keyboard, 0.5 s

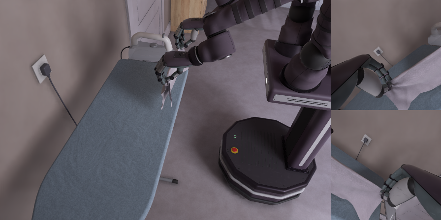R 66 572 964, -34 94 9, -90 -35 25, 0, tips 18 42 138, 18 53 142, 5 44 139, -12 42 136, -27 45 121. L -1 573 740, -34 94 10, 90 35 -24, 0, tips 15 -38 138, 21 -51 141, 5 -48 140, -13 -45 136, -28 -47 121. Camera 1622, -1 71 71, 100 1 0

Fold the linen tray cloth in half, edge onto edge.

R> e1 L> d1
